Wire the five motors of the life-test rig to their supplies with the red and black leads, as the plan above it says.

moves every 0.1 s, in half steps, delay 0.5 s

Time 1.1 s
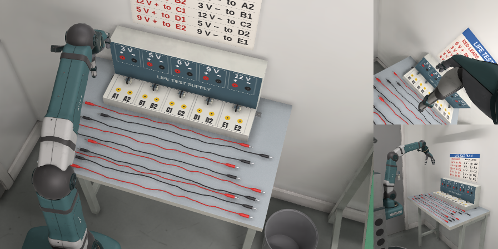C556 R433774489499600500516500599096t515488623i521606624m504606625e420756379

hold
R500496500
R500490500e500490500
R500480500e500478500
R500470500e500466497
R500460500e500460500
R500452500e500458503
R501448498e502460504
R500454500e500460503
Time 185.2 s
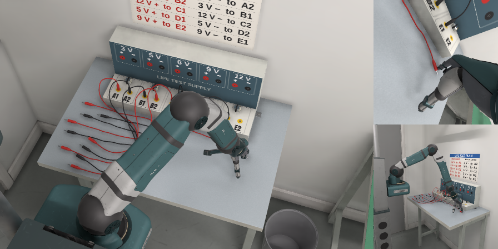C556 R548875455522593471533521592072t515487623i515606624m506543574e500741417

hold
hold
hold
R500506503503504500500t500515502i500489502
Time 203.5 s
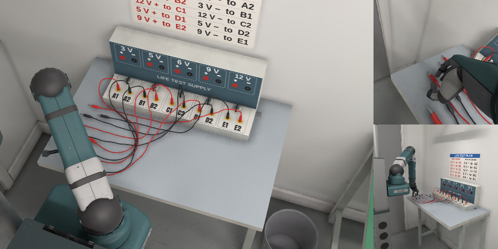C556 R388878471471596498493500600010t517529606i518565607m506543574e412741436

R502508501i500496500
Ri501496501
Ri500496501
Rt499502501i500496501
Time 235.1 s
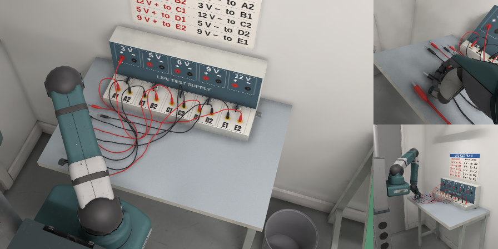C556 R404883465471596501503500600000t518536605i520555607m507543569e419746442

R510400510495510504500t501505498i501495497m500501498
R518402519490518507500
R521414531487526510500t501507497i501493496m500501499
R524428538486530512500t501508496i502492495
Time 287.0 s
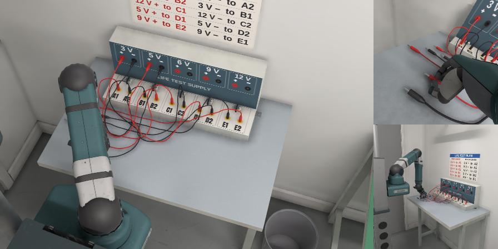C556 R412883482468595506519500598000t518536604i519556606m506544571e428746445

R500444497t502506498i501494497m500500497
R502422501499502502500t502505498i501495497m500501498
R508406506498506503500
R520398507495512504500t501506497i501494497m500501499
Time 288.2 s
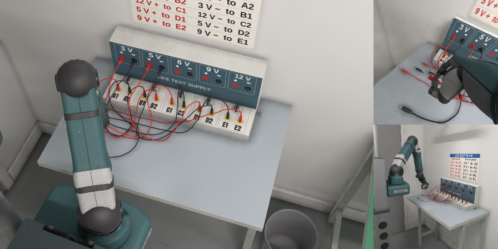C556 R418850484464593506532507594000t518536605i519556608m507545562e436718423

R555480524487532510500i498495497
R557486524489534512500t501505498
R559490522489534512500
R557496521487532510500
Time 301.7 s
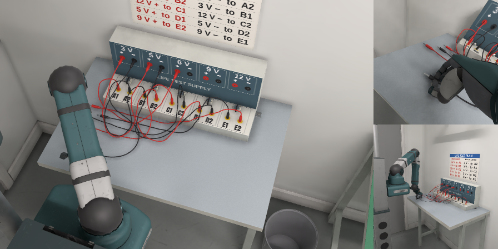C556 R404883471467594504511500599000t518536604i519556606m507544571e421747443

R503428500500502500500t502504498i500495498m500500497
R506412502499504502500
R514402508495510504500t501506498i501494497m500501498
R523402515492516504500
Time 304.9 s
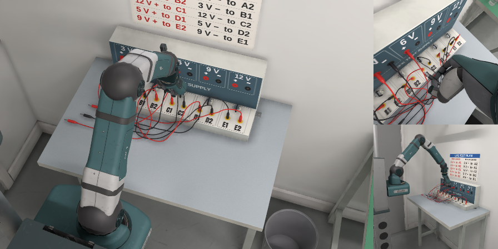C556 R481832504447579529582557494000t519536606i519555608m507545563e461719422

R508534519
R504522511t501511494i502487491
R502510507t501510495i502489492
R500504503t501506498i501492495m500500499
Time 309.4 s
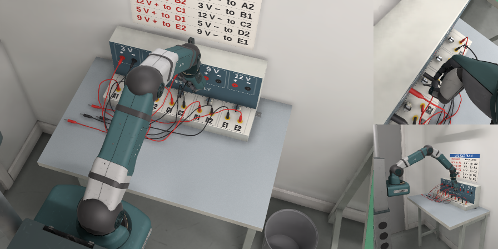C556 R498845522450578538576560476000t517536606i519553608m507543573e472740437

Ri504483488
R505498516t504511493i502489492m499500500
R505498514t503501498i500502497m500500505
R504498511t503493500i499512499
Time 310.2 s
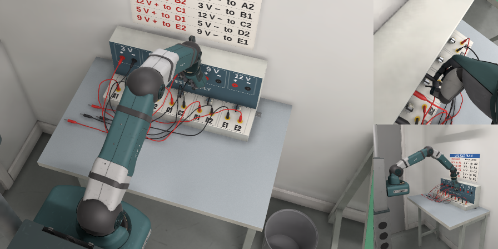C556 R498845524450578538576560475000t514537606i520553608m506544567e472742439

Ri500499500
Rt499501500
hold
hold
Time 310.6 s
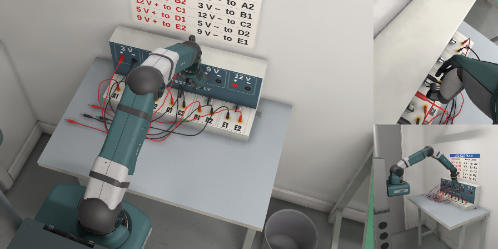C556 R498845524450578538576560476014t518527607i517567608m506543573e472741438

R507484490500502500500t500501499i500498499
R510468480500504500500t501504498i501495498m500500498
R495452461t500501499i500498499m499500500
R470446447500498500500t501504499i501496499m500500498
R441452445501490498500t500499501i500502501m500500501
R422462451501482498500
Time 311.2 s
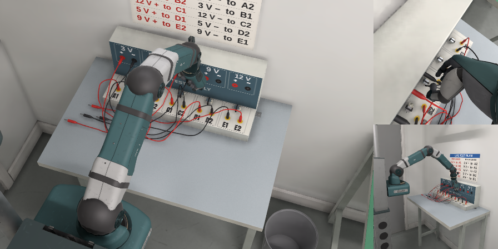C556 R498845524450578538576560476012t517528607i517567608m506543574e472741438

R421478465502472497500
R426490481504466495500
R434500495505464494500
R442504501506462492500
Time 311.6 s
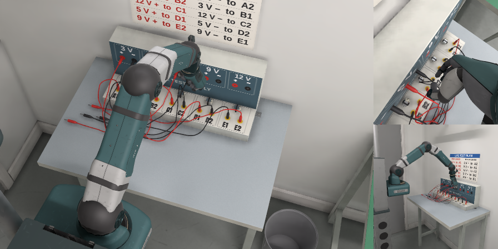C556 R496836516451578539576560475008t517530605i518563606m506543573e469731431

R444506505506464492500
R442506506506464492500
R441508505506464492500
R442508504507464490500
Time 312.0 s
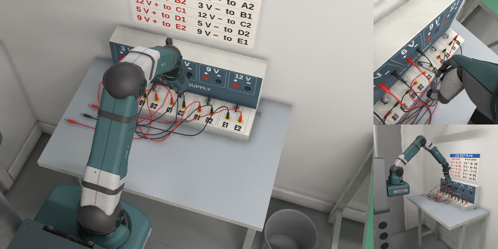C556 R480831508447579531581558492010t517530606i518565607m506543574e461720423

R442508504507464490500
R444506505507466490500
R444506505507466490500
R445504503507464490500
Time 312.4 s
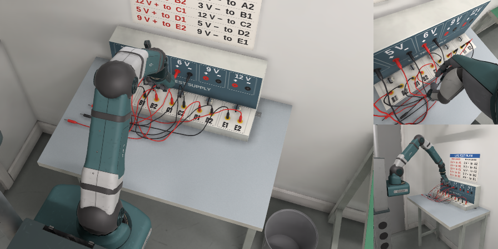C556 R466832508445581518583552520010t517529606i518565607m506543574e455719423

R445504503507464490500
R444504505507466490500
R444506505508466489500
R442508504508464489500
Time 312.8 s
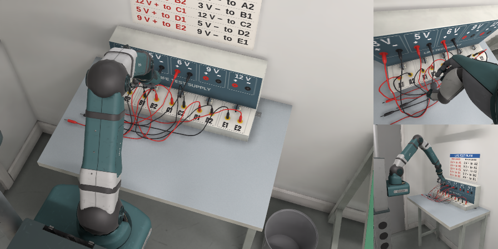C556 R456834509447584509579545542010t517529606i518565607m506543574e452719424

R441508505508466489500
R440508507510466490500
R437510507510466490500
R434512507508466489500
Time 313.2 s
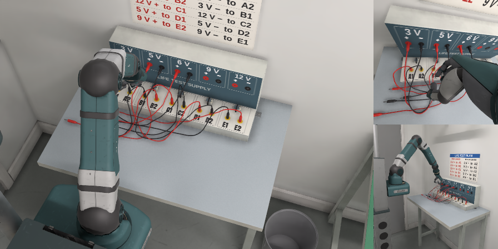C556 R443835510453588499566536566010t517529606i518565607m506543574e446719424

R429516514508466489500
R425520519510466490500
R421520521510466490500
R420526519510466490500
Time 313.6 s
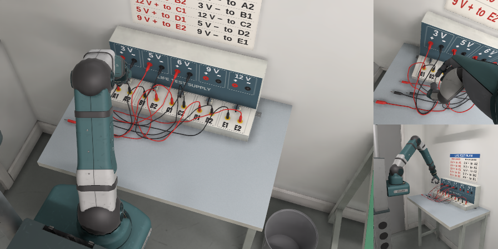C556 R433837511460592495551527582010t517529606i518565607m506543574e443720425

R427540517510466490500
R441556515511468488500
R463580509513472490500
R486598505513478490500
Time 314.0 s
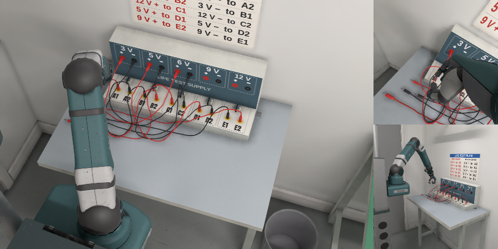C556 R419841514470595492530518594010t517529606i518565607m506543574e437723429

R506598502512484491500
R521590499509488492500
R531568496506494495500
R536550495504500498500
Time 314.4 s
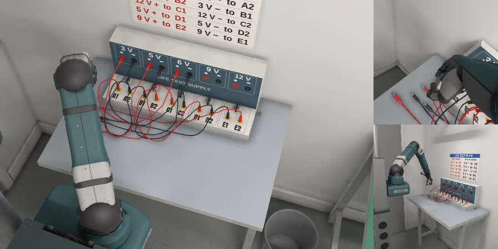C556 R404849518481598492506509599010t517529606i518565607m506543574e429731435

R532530494503504500500
R524516495
R512508497500502500500
hold
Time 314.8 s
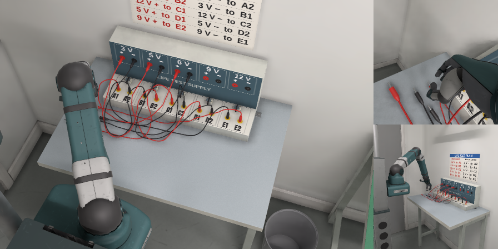C556 R405870519489599497493502600010t517529606i518565607m506543574e427744443

hold
hold
hold
R500512510498498499500
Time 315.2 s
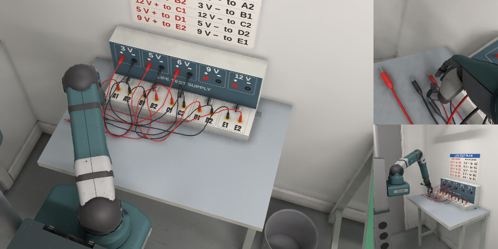C556 R411877518490600500494500600010t517529606i518565607m506543574e429749446

R499524517500498497500
R501526516
R500520510t500505500i500496500
R500514503
R500508500i500495500
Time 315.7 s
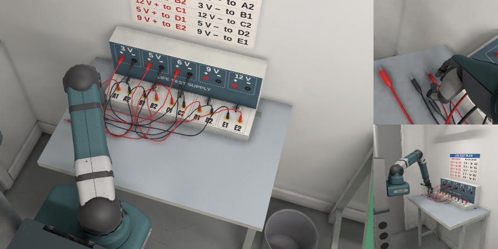C556 R411878518490600500494500600010t517529606i518565607m506543574e430749446

Ri500496500
Ri500496500
Rt500501500i500496500
Rt500498500i500500501
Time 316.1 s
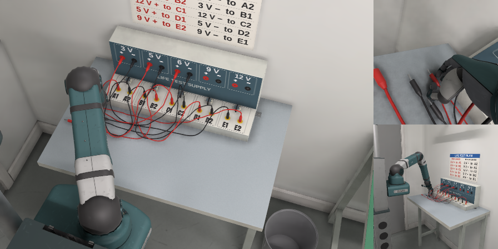C556 R411882521491600499493500600009t517530606i518565607m506543574e429754449

Rt501504498i501495498m500500499
R500506497t501510495i502490495m500500497
Rt502515493i503487493
Rm500500497
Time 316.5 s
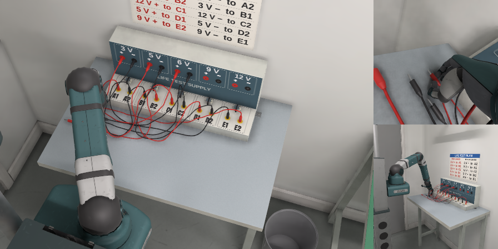C556 R411883521491600500493500600003t518534606i518559607m506543574e429755449

Ri502488494m500500497
R500502497m500500497
R498496496m500500497
R497486498500498500500t502513494i500487493m500500497
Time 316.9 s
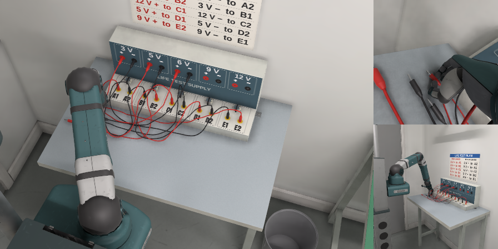C556 R411883521491600500493500600000t518535605i519557606m506543573e429755449

R495470496
R494454495500498500500t503513493m500500497
R494432495
R494412498
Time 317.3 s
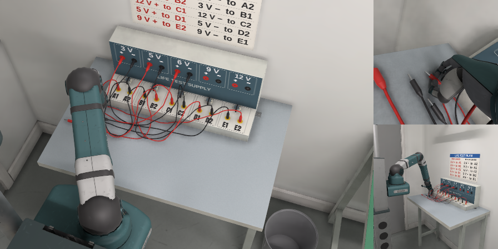C556 R411883521491600500493500600000t518537605i521556607m506543569e429755449

R501398496t503514492i503486491m500501498
R512394497496504502500
R534404495492516507500
R552420494490526510500
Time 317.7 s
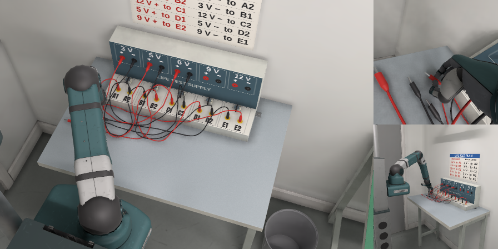C556 R410877520492600500492500600000t517537605i519556608m506543565e429750447

R563440493489530512500
R565456494489532512500
R565466494489534512500
R568472494489534512500
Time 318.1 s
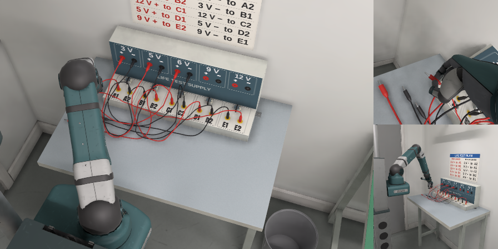C556 R411856519491600499493500600000t517537605i519556608m506544563e431735438

R569476492489534512500
R569476492489534512500
R567480491490532510500
R566484490492532511500
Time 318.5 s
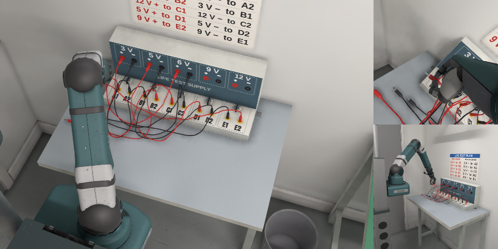C556 R422842518482598495514508599000t517537605i519556608m506544563e437725431

R566490490492534511500
R564492491492534511500
R564494491492534511500
R564498491492534511500
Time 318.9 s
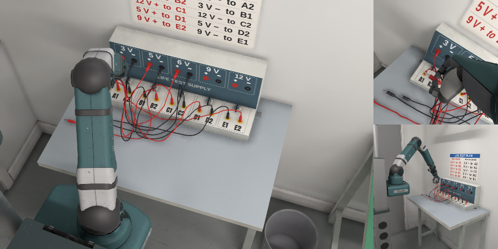C556 R437836516470595493541519589000t517537605i519556608m506544563e445721427

R566500490493534510500
R566500490493534510500
R566500490493534510500
R566500490493534510500
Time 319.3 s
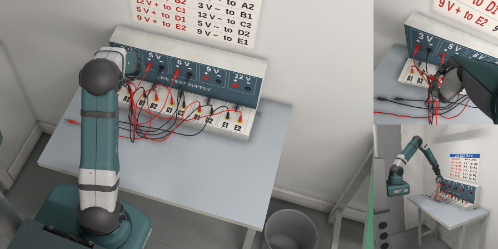C556 R449834514462592496557527577000t517537605i519556608m506544563e449720425

R566502490493534510500
R566502490493534510500
R564498488493534510500
R564496488493534510500
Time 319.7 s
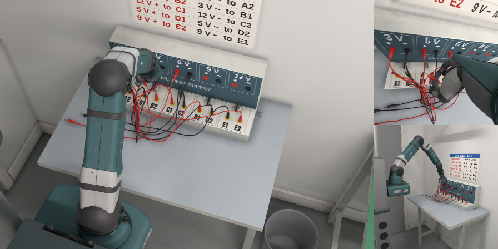C556 R462833512454589502573537558000t517537605i519556608m506544563e454720425

R567496488494534508500
R567498488494534508500
R564496488493536510500
R563496490493536510500
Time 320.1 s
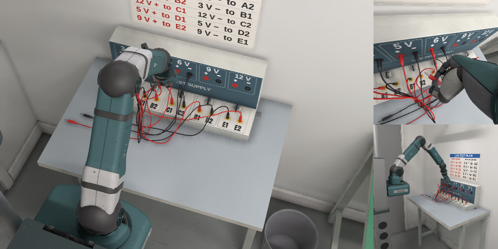C556 R475834510449585510582545536000t517537605i519556608m506544563e460721425

R563500493494534508500
R565508497494534508500
R561524509495530506500
R555538520496524505500
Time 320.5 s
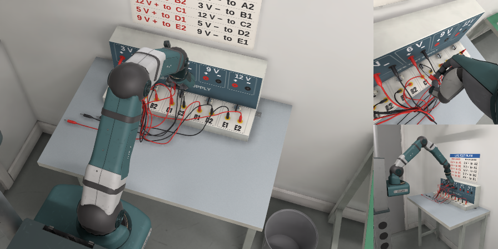C556 R489833508447583520585552511000t517537605i519556608m506544563e465723425

R539546525498514503500
R522546527499506502500
R510534520
R506522512
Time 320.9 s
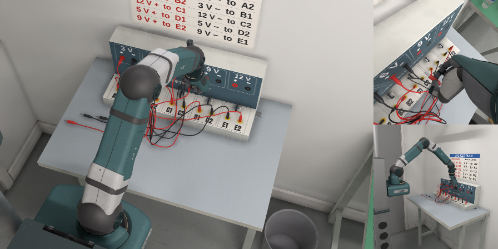C556 R502833507448580529581557486000t517537605i519556608m506544563e472726426

R502510507
hold
hold
hold
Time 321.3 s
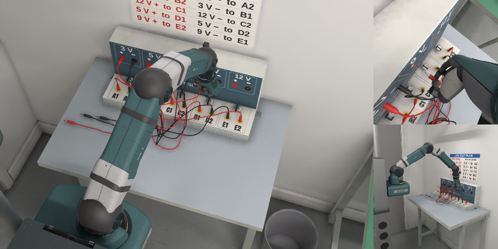C556 R511842512450580533577559475000t517537605i519556608m506544563e477737432

R500500500
hold
hold
hold
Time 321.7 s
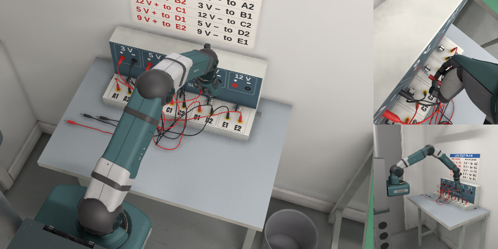C556 R511845514450580534577559475000t517537605i519556608m506544563e478740434

hold
R502500501
R503502512504496498500
R505504524506492495500
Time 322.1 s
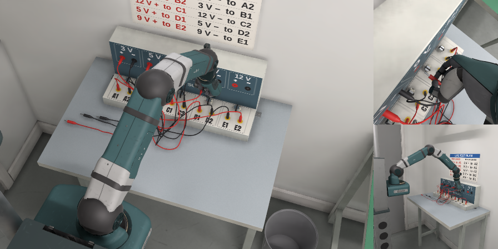C556 R511845514450580534577559475000t517537605i519556608m506544563e478739434

R503504522505494496500
R503502515
R503500510
R504500508
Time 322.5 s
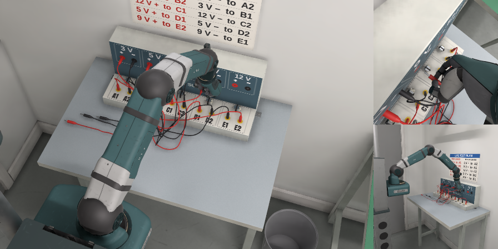C556 R512845514450580534577559476000t517537605i519556608m506544563e478740434

R502496507
R501494506
R499494504
R500496503
